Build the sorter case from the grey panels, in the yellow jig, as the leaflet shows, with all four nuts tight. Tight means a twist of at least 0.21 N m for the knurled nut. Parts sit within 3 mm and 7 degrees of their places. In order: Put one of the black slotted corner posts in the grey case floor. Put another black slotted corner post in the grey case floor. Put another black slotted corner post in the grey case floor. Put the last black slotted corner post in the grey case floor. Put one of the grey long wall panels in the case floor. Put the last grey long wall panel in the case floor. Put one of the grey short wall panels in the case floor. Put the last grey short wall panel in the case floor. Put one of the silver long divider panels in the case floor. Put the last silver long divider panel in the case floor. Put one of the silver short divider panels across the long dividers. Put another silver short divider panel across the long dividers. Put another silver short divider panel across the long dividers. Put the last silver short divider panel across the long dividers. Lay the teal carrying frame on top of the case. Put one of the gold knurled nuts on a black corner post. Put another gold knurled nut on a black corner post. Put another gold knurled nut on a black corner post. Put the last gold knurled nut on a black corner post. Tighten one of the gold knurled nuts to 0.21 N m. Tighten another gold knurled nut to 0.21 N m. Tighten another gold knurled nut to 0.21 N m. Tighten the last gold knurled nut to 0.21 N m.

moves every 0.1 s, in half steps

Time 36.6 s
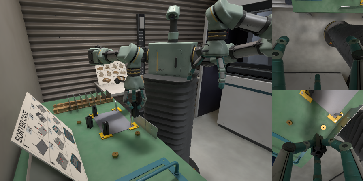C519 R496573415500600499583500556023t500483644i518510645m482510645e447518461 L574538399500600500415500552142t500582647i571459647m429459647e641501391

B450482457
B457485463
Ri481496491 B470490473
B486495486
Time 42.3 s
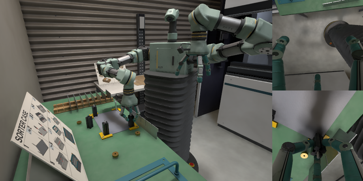C519 R490604437502600501587497549026t500481644i518511646m479510646e449539495 L566538415500600500420500560142t500582647i571459647m429459647e631502402

Rt500496501i503502500m498502500
Rt500492501i506504500m495504500
Rt500492502i506503501m494505501
Rt500493501i505503501m496503501
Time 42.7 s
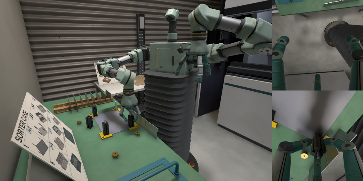C519 R490604437502600501587497549039t500474646i523514646m475514646e449539495 L566538415500600500420500560142t500582647i571459647m429459647e631502402

Rt500496501
hold
R499492503t500499500
R500480504t500499500i501500500
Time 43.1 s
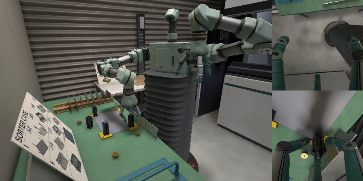C519 R490604437502600501587497549045t500470646i526515646m473515647e449539495 L566538415500600500420500560142t500582647i571459647m429459647e631502402

R500464504
R500450504
R488438503498494501500
R463430503498486501500
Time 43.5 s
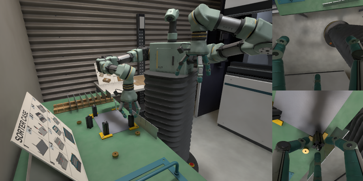C519 R489596437502600501586498551046t500469646i527515646m473515647e448535495 L566538415500600500420500560142t500582647i571459647m429459647e631502402

R429434505498474501500
R397452507500466500500
R377470507500460500500
R370482507498458501500
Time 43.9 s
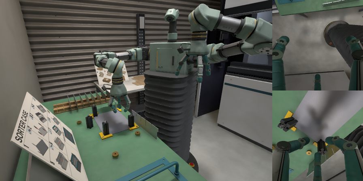C519 R473589438502600501575498566046t500469646i527515646m473515647e443526500 L566538415500600500420500560142t500582647i571459647m429459647e631502402

R369488505498456501500
R367494506498456501500
R367498506498456501500
R366500509498456501500
